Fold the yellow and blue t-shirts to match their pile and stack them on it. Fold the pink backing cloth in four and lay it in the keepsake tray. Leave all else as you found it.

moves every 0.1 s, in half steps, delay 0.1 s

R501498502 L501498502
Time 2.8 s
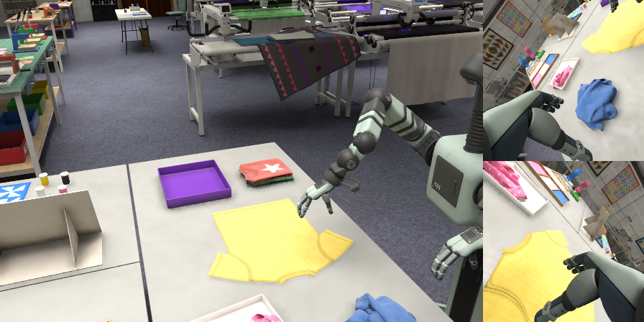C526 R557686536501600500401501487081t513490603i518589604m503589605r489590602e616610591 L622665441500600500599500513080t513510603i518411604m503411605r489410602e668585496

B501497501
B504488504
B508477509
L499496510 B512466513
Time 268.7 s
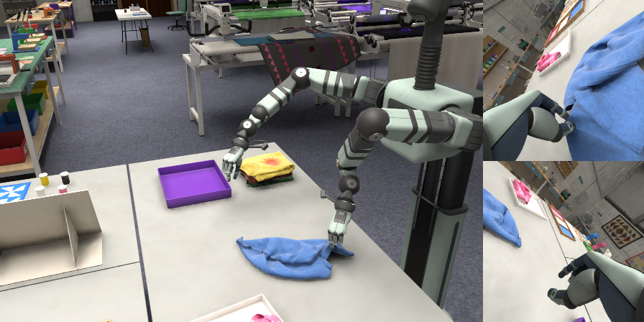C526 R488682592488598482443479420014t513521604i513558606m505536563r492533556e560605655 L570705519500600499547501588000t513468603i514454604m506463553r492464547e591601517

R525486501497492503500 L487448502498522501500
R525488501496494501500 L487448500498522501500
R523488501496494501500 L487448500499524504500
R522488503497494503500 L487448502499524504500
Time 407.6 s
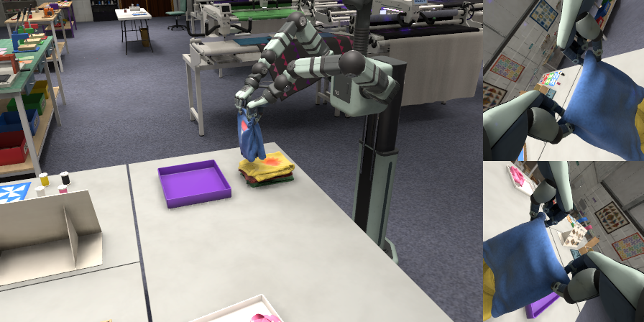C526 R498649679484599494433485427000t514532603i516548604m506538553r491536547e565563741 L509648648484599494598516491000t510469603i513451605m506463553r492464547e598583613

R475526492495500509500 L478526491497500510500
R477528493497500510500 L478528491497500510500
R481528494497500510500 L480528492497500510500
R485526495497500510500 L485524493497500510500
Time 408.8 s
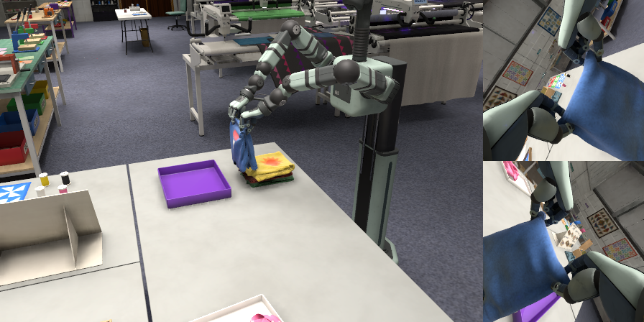C526 R490658676475596491435476428000t514532603i516548604m506538553r491536547e557571736 L501657644474596491596525490000t510469603i513451605m506463553r492464547e593590613

hold
hold
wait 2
R492504500 L492502498
R481508494 L481508492
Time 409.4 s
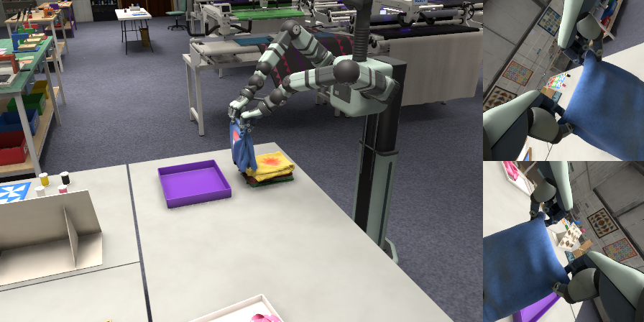C526 R490658676475596491435476428000t514532603i516548604m506538553r491536547e557571736 L501657644474596491596525490000t510469603i513451605m506463553r492464547e593590613

R481512494 L481512492
R489514496 L487512496
R496516499 L496516499
R502516501 L504516501
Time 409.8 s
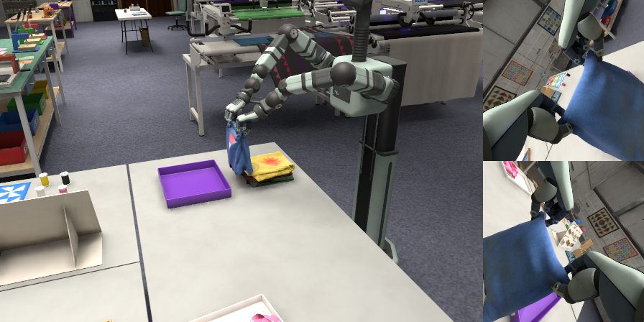C526 R486661674475596491435476428000t514532603i516548604m506538553r491536547e555575735 L497660643475596491596525490000t510469603i513451605m506463553r492464547e591592614

R503516503 L506518502e492520498
R505520504 L505520504
R505518504 L505518504
R507514504 L506512502
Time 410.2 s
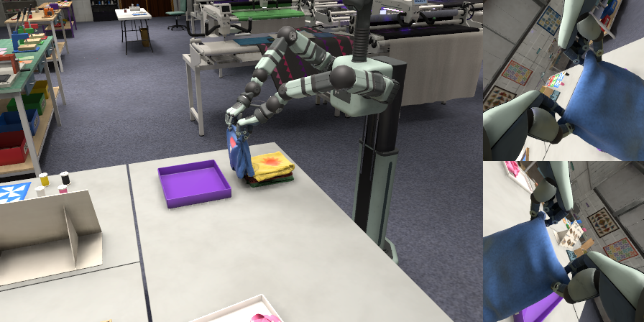C526 R487666675475596491435476428000t514532603i516548604m506538553r491536547e553577734 L498664643474596491596525490000t510469603i513451605m506463553r492464547e590595613

R513508506498500501500 L513508504
R519504508 L521506506499500502500
R526502510499500502500 L527504508
R532502512 L533504510499498502500
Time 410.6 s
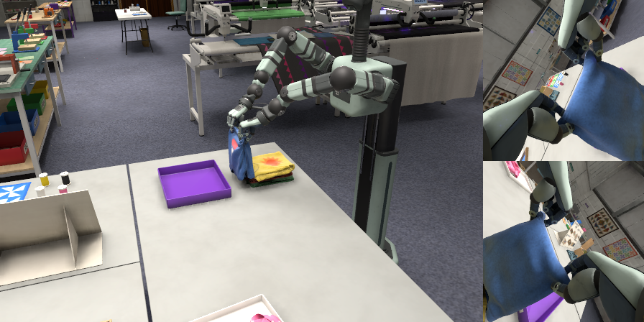C526 R489668676474596490435475428000t514532603i516548604m506538553r491536547e553578734 L501667644474596491596525490000t510469603i513451605m506463553r492464547e591596612

R534502512499500502500 L534504512
R533502514 L531502514498500501500
R529502513499500502500 L528500511
R528502513499500502500 L528502511499500502500
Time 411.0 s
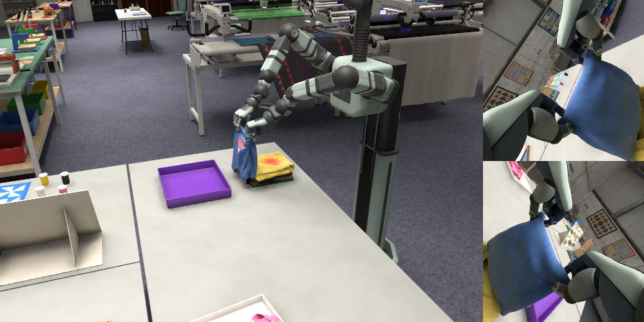C526 R496668678473596490436474428000t514532603i516548604m506538553r491536547e555575735 L507667647473596490596526490000t510469603i513451605m506463553r492464547e593595611

R526504510499500502500 L526502510
R527504508 L525502508499500502500
R527504508499500502500 L525504508e505508491
R526504510 L524504510499500502500
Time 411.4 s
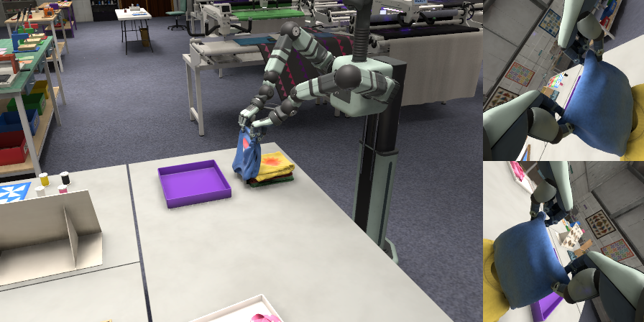C526 R501669680472595489436473428000t514532603i516548604m506538553r491536547e557573735 L512668648471595490596528490000t510469603i513451605m506463553r492464547e594594610

R524504510499500502500 L526504510499500502500
R524504510 L526504510499500502500
R524504510499500502500 L526506510499500502500
R524504510 L526506510
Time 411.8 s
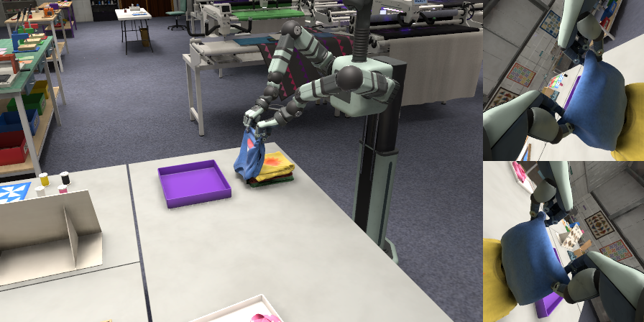C526 R506671682471595489436472428000t514532603i516548604m506538553r491536547e558572735 L518670650470595489595529490000t510469603i513451605m506463553r492464547e595594608

R524506510499500502500 L526506510499500502500
R526508510 L524508510
R524512510498500501500 L524510510499500502500
R524512510 L524512510
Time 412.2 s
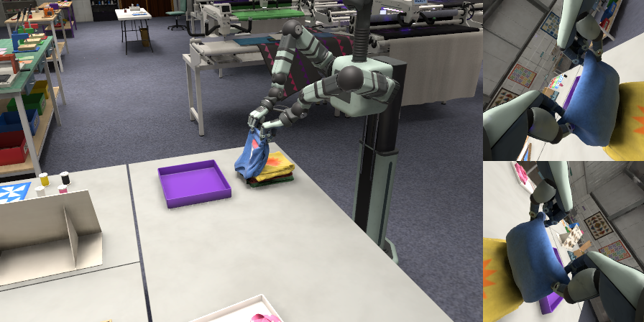C526 R512672683469595489436471429000t514532603i516548604m506538553r491536547e559571734 L523672652469594489595530490000t510469603i513451605m506463553r492464547e596595608

R524514511499500502500 L524514510499500502500
R522514511 L524514510
R522514509499500502500 L524514510498500501500
R522514509 L525514508
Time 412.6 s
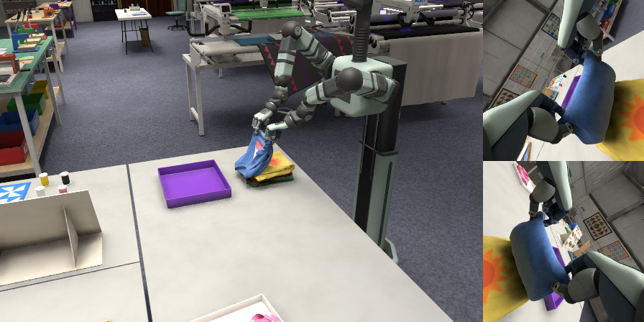C526 R516676685468594488437470429000t514532603i516548604m506538553r491536547e558572733 L528675654468594489594531490000t510469603i513451605m506463553r492464547e595596607

R522516509499500502500 L522514509499500502500
R522516509499498504500 L522516509
R522518509 L522516509499500504500
R522518509499498502500 L522516509497502503500e495522494
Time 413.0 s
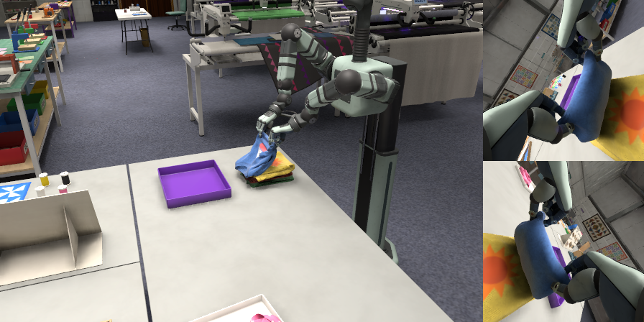C526 R521679687467593487438468429000t514532603i516548604m506538553r491536547e557574731 L532678655467593488594532489000t510469603i513451605m506463553r492464547e594598608

R522518509501498504500 L522518509497504503500e498520493
R523518507501496504500 L522520509i503515494e497520495
R523522507499496504500 L522522509497502503500
R520522510499498504500 L520522510497504503500
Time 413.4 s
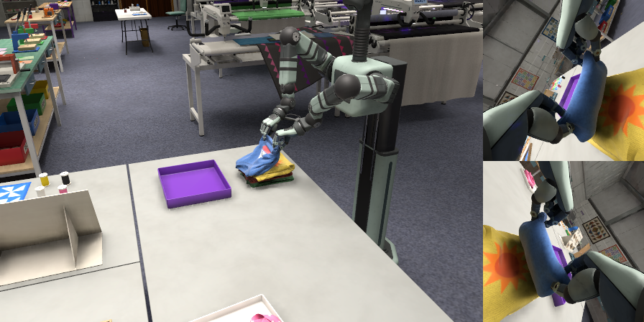C526 R525684688465593487440467427000t514532603i516548604m506538553r491536547e556578729 L537683657464592487593534487000t511469603i514451605m506463553r492464547e593602607

R516520509501498504500 L520520510497504503500
R517520505501496504500 L519520508498504501500
R519520506 L517518507499504502500
R517518507499498502500 L514516509499502504500
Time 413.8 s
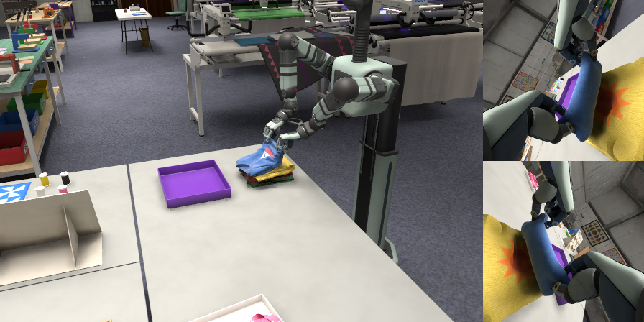C526 R528689690462591486443465426000t514532603i516548604m506538553r491536547e554583726 L540688658462592486592535484000t511469603i515451605m506463553r492464547e592605607

R515516507499498502500 L514516509
R515516507499498502500e493522488 L515516507498502501500
R513518504499498504500e493524488 L513516506e468486544
R513518506501498504500e496524484 L513516506499502502500e465490552
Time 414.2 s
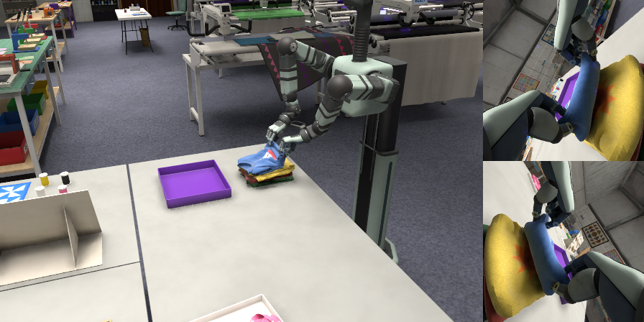C526 R531692691461591485444464425000t514532603i516548604m506538553r491536547e552587724 L543692660461591485591537482000t511469603i515451605m506463553r492464547e588603612

R513516504501496502500e500522481 L511516504499502502500e464490562
R513512504e501520482 L510512503499502504500e464492569
R511512504499498502500 L510512503
R511512504 L511510504
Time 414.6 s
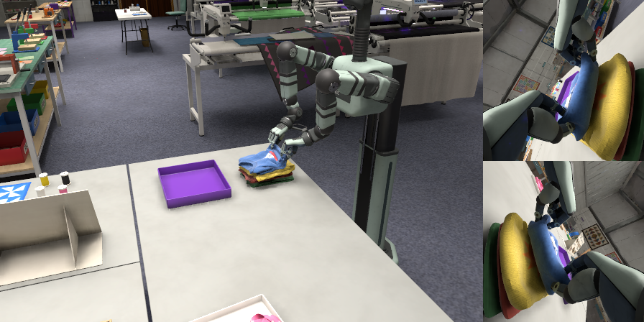C526 R534696692460590485446463424000t514532603i516548604m506538553r491536547e552592720 L545695660459590485590538480000t511469603i515451605m506463553r492464547e580601626

R510510503 L511510504500500500500
R508510502 L510512503
R508510502 L510512503
R505508504 L510508503
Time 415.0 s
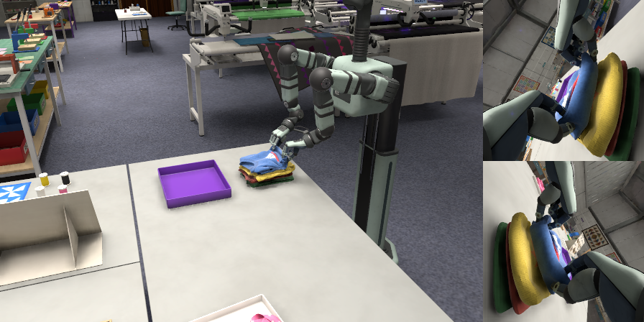C526 R535699692459590485447463424000t514532603i516548604m506538553r491536547e553595717 L546698661459590485590538480000t511469603i515451605m506463553r492464547e576602636

R503504503
R504500501
hold
hold
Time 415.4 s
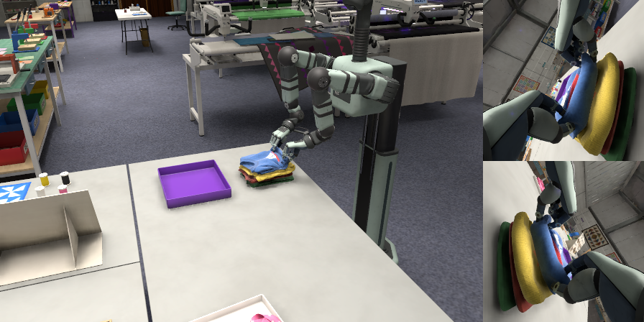C526 R536700692459590485447463424000t514532603i516548604m506538553r491536547e553596716 L547698661459590485590538480000t511469603i515451605m506463553r492464547e574602640

hold
hold
L506500500
R502498501
hold
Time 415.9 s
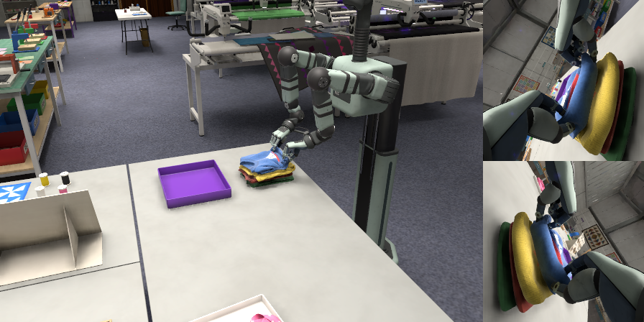C526 R536700692459590485447463424000t514532603i516548604m506538553r491536547e553596716 L547699661459590485590538480000t511469603i515451605m506463553r492464547e574602641

hold
hold
hold
R502498501501500498500t500511496i500487495 Lt503488496i501514495r500500501
R504498501t499505498i499494498m500499504r500499503 L506498502501500498500t502495498i499507497m500500504r500501504
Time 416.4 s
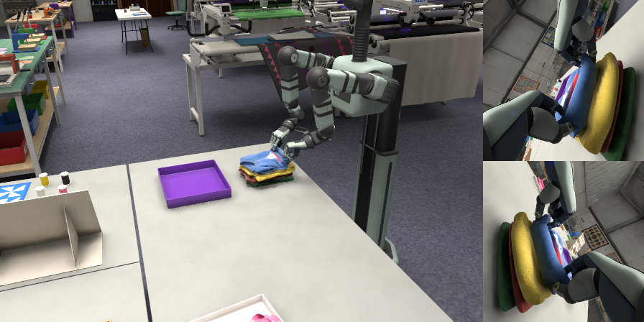C526 R536700692459590485447463424000t514532603i516548604m506538553r491536547e553596716 L547698661459590485590538480000t511469603i515451605m506463553r492464547e574602642

R506498502501500498500t499494501i498505501m500498507r500498506 L508496502501500496500t501505501i498497500m500502507r500503506
R508496500501500498500i499504501m500499505r500499505 Lm500502507r500501505
R508496502501500496500t499491501i499508501m500500503r500500505 L508498500501500498500t501507501i499494500m500500502r500501505
R507496504501500496500t499490501i499510500m500500502r500499504 L509498505501502496500t501510501i499491500m499500502
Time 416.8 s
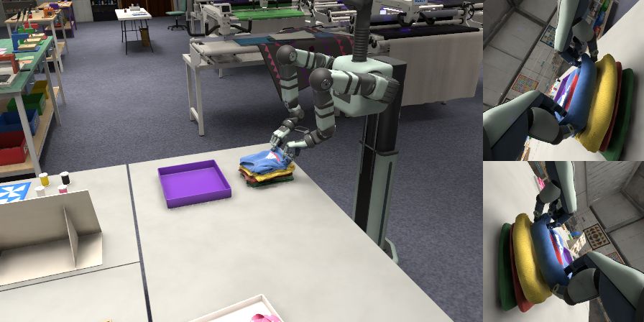C526 R536699692461591485446464424004t513528604i513552605m506536559r491534552e551595719 L548698661461591486591536481004t512473604i513448605m506465559r492466552e576602635

R509494505502500494500t500490500i500510499 L513498506502502492500t501512500i499487500
R515494505503498490500t500493500i500507500m499500502 L515496505503502490500t500508500i500491500m500500502e549526387
R520494504505498489500m499501502e494486521 L520496502504502489500i500497500e557528396
R524496505505498489500t500498500e490488526 L522496503504502489500m500499502e552526420
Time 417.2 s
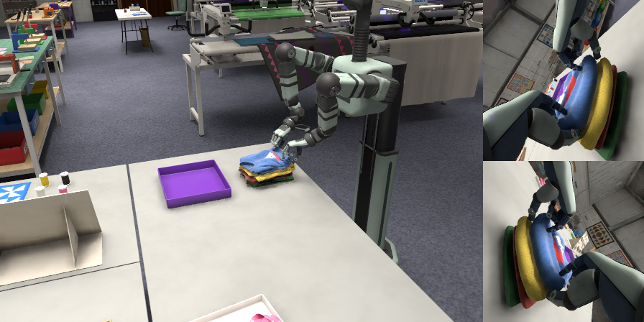C526 R538698693466593487445468423020t512517604i513562605m506536561r491533556e551593721 L550698663465593487593532480021t513484605i512436605m505464561r492466555e582605620

R522496509503498490500m500500501e494490521 L525496508504502489500m500499501e543526440
R522496511503498490500e497488516 L523494507503502490500e534522456
R518494510505498489500e500484515 L520494508503504490500e522516475
R515494507505498489500 L515494507504504489500e513504485
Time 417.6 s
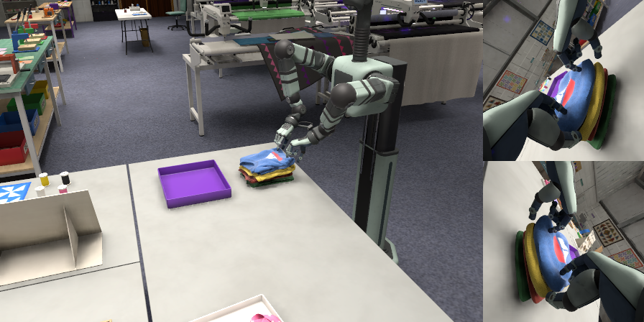C526 R543698695473596489444475421022t512515604i513564606m505536562r491533556e549590726 L555697664473596491595525480023t513485605i513436605m505463562r492466555e591610607

R510490503504498489500 L510490503504502487500e506492495
R506484502504500487500 L506484502504500487500e498478506
R501478502507500485500 L504478501502500486500e496466511
R503472503507500485500e519458520 L502472501503500484500e501460509
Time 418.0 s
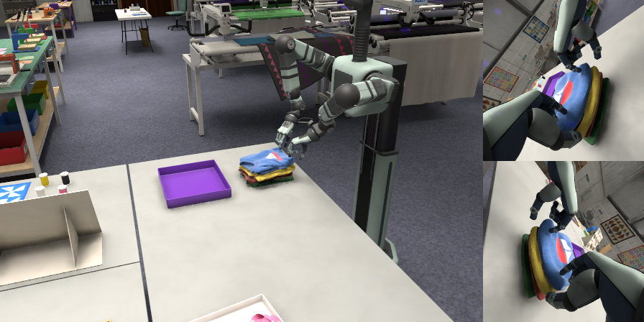C526 R546696695482598493443484420022t512515604i513564606m505536562r491533556e551585728 L557695664481598495596517479023t513485605i513436605m505463562r492466555e593609605

R502470501504500487500e518460524 L500470500505500485500e509460505
R502472501504502487500e519464520 L501472498504498487500e512462502
R499474504503506490500e519468512 L501474496503496490500
R493476510502510494500e521472506 L500474492502492494500
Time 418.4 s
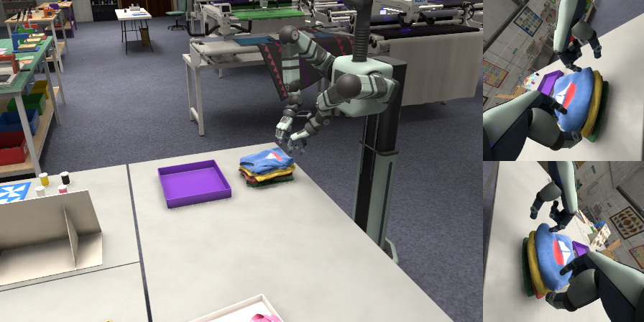C526 R546690695493600497441493419022t512515604i513564606m505536562r491533556e556576732 L557689664492600498598507480023t513485605i513436605m505463562r492466555e594600607

R487476515501512496500e520474510 L498476485501490496500
R482474519501514496500e515476519 L498476479501488496500
R473474525501514496500e508478530 L497476470501488496500
R468474530501514496500 L495476461501490496500
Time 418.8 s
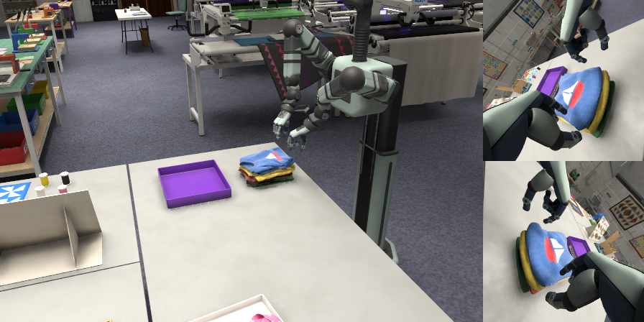C526 R543685698496600499434496425022t512515604i513564606m505536562r491533556e560570735 L557684661496600499599504487023t513485605i513436605m505463562r492466555e597594606

R463474533501512496500 L494476452501490498500
R460474536501512496500 L492474445501490498500
R458474542501514498500 L491472441501490496500
R459474540501514498500 L490472445501490496500
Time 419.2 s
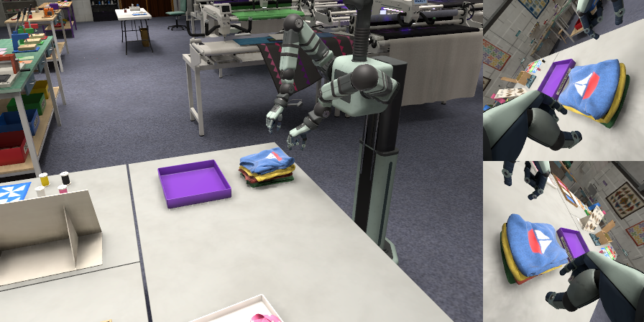C526 R535679705499600500427499432022t512515604i513564606m505536562r491533556e561565744 L555678650498600500600502495023t513485605i513436605m505463562r492466555e608592600

R473484525 L495482467501494498500
R491494510 L499494489
R499500502500500500500
R502498501
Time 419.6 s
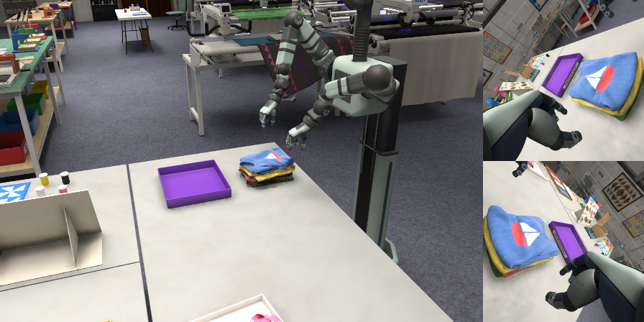C526 R529676711501600500423500436022t512515604i513564606m505536562r491533556e562563750 L554675642500600500600500499023t513485605i513436605m505463562r492466555e615591596

hold
hold
L501498504
hold
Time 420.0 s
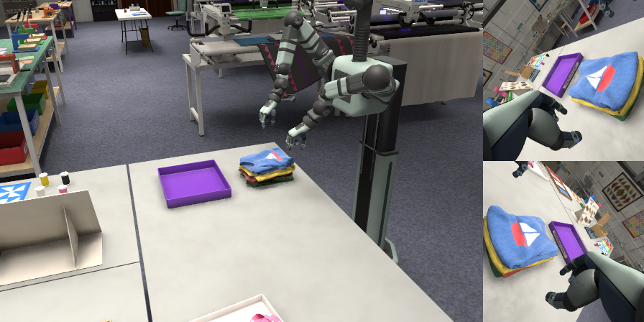C526 R529676711501600500423500436022t512515604i513564606m505536562r491533556e562563750 L554675642500600500600500499023t513485605i513436605m505463562r492466555e615591596

hold
L501498502
hold
hold
B500501500
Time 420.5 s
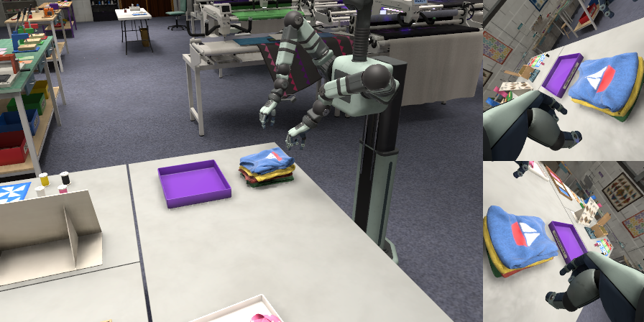C526 R529676711501600500423500436022t512515604i513564606m505536562r491533556e562563750 L554675642500600500600500499023t513485605i513436605m505463562r492466555e615591596

R501500502 B502505501
B503510501
B505515501
B507520502
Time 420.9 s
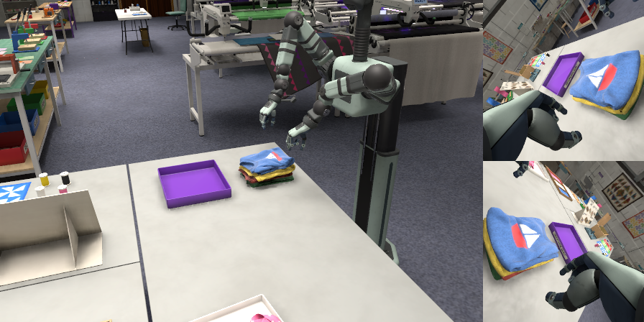C526 R529676708501600500423500436022t512515604i513564606m505536562r491533556e562563748 L554675640500600500600500500023t513485605i513436605m505463562r492466555e615591594

B508525503
B510529503
B512534503
B513538504
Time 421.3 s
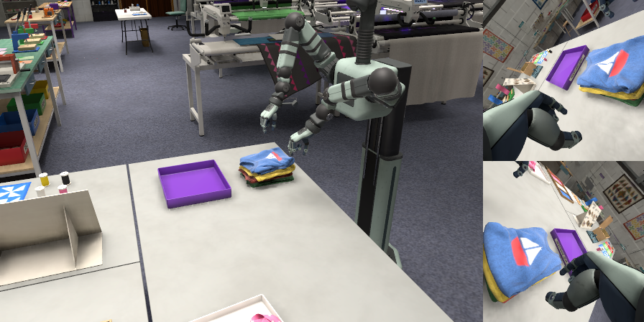C526 R529676695501600500423500436022t512515604i513564606m505536562r491533556e562563736 L555675627500600500600500500023t513485605i513436605m505463562r492466555e616591583

B514542505
B515546505
B516550505
B517554505
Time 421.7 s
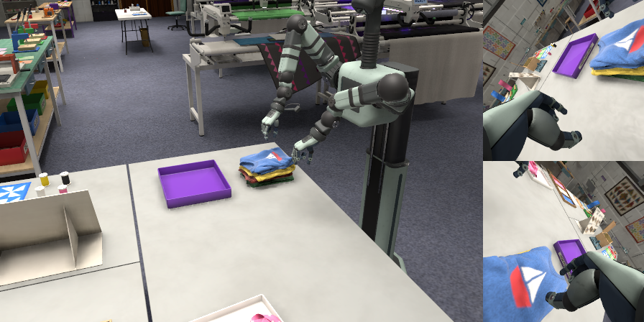C526 R530676673501600500424500435022t512515604i513564606m505536562r491533556e562563716 L556675605500600500600500502023t513485605i513436605m505463562r492466555e618591563

B519557506
B520559506
B520561507
B521563507
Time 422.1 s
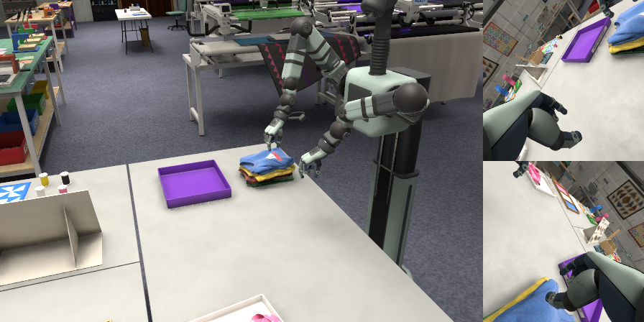C526 R531676644501600500426500433022t512515604i513564606m505536562r491533556e562563689 L559675577500600500600500504023t513485605i513436605m505463562r492466555e621591537

B521565507
B522566506
B522567507
B522568507
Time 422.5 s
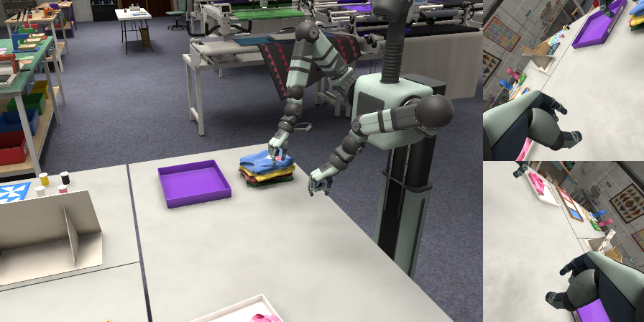C526 R534676611500600500427500432022t512515604i513564606m505536562r491533556e564563657 L562675545500600500600500506023t513485605i513436605m505463562r492466555e626591506

B522568507
B522567507
B522567507
B522566507
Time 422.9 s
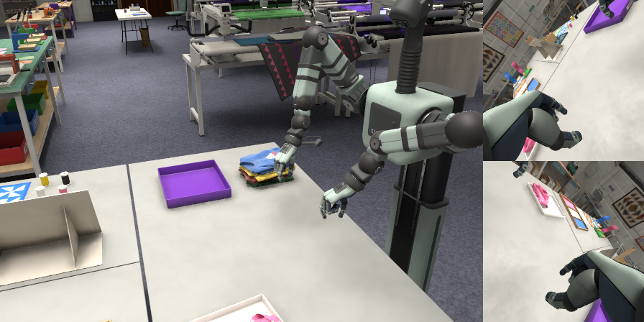C526 R537676577501600500429500430022t512515604i513564606m505536562r491533556e566563624 L567675511500600500600500508023t513485605i513436605m505463562r492466555e631591475

B521564507
B521562506
B520560506
B519558506
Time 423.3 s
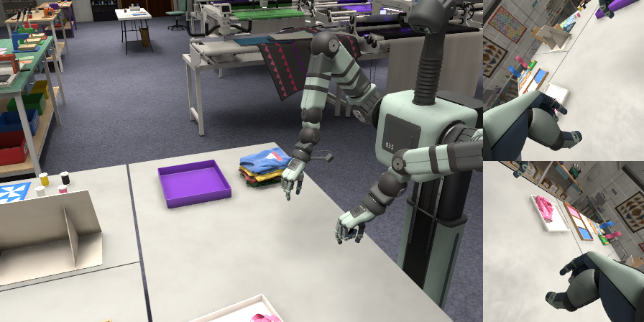C526 R540676546500600500430500429022t512515604i513564606m505536562r491533556e568563592 L572675480500600500600500510023t513485605i513436605m505463562r492466555e636591444

B518555506
B517551505
B516548505
B515544505
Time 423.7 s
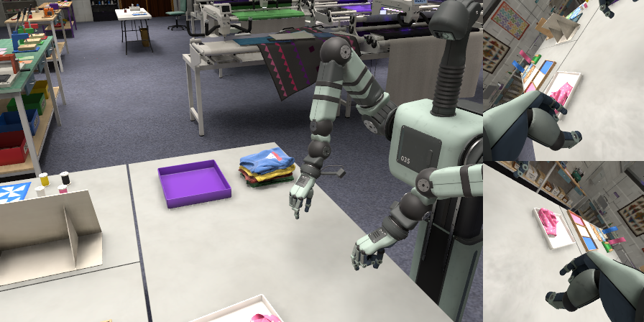C526 R544676519500600500431500427022t512515604i513564606m505536562r491533556e571563565 L576675454500600501599500512023t513485605i513436605m505463562r492466555e642591419

B513540504
B512536503
B511532503
B509527503
